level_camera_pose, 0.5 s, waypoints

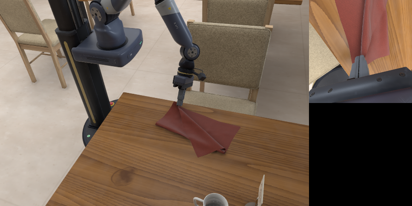R 42 754 813, -23 87 -44, -42 -50 -76, 0. Camera 1528, -6 67 74, 100 9 0
R510688453477587456458450424000

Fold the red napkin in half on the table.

R511691455474587457454450426000
